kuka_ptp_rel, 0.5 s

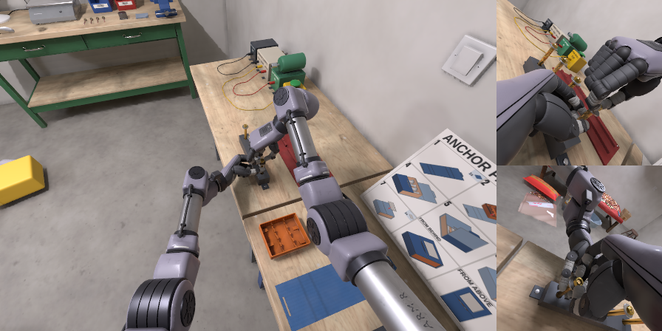R joints 62 2 50 40 -106 -73, 663 -186 899, 0 0 -100, 8 100 0, 4, tips 15 32 109, 22 59 110, 5 43 74, -11 40 66, -27 38 60. L joints 52 -19 33 72 -51 -4, 661 -185 871, -24 -96 -16, -97 25 0, 4, tips 15 -37 124, 21 -56 125, 5 -57 125, -12 -43 56, -28 -40 51. Torso joints 350. Base. Head -16 52. Camera 233 -20 1457, 60 -17 -78, -27 -96 0

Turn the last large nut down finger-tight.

R: PTP_REL {A1 0.06, A2 0.00, A3 -0.10, A4 -0.01, A5 0.03, A6 -0.03}
R: GRIP(0.0)
R: SET_thumb({thumb_x 1.2, thumb_y 7.0, thumb_z -3.4})
R: SET_index({index_x -0.5, index_y -6.8, index_z -4.0})
R: SET_middle({middle_x 0.0, middle_y -0.4, middle_z -2.2})
R: SET_ring({ring_x 0.2, ring_y 0.5, ring_z -2.6})
R: SET_little({little_x 0.0, little_y 0.0, little_z -2.1})
L: PTP_REL {A1 0.12, A2 0.01, A3 -0.19, A4 0.11, A5 0.04, A6 -0.11}
L: GRIP(0.0)
